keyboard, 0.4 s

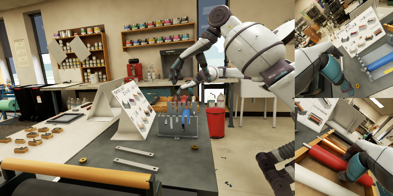R 271 351 1378, -20 98 5, -94 -20 26, 37, tips 22 29 153, 30 86 154, 6 87 154. L 184 103 752, 0 100 0, 96 0 -27, 119, tips 21 14 152, 30 -130 154, 6 -130 154. Base. Camera 401, -2 22 98, 100 8 0

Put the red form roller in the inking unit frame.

R> a12 r59 s36 k1 l4 x15
